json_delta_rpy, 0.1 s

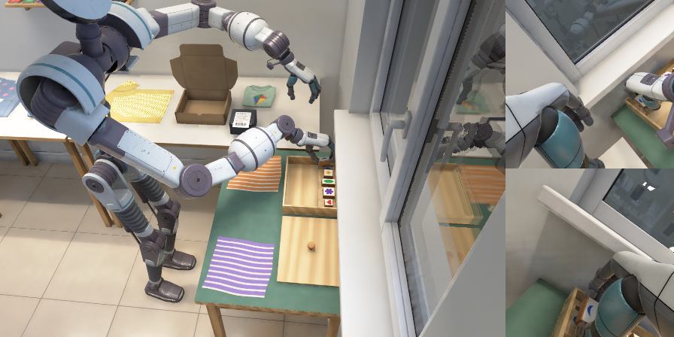R 785 235 75, 32 3 -95, 94 10 32, 41, tips 22 26 153, 30 87 155, 6 88 155. L 659 401 256, 1 1 -100, -100 6 -1, 60, tips 21 -18 153, 30 -98 155, 6 -98 155. Camera 837 -1026 1270, -20 68 -71, 97 23 -5

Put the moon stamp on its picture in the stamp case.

{"right": {"position": {"x": 3.2, "y": 0.7, "z": -2.7}, "grip": 0.22}}
